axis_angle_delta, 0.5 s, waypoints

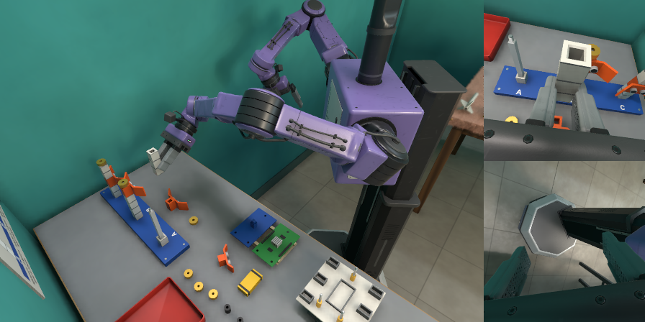R 255 -222 191, -49 -1 -87, -86 16 48, 94. L 650 146 207, 52 65 -55, 78 -63 0, 23. Base. Camera 305 772 758, 11 -76 -64, -99 -10 -6

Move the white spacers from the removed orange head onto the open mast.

right position: 0.0 0.1 0.0; rotation: -0.77 -0.64 0.05 0.1
left position: -1.8 13.8 0.1; rotation: 0.30 0.16 0.94 0.2; gripper: 0.0
base: 0.0 0.0 0.0
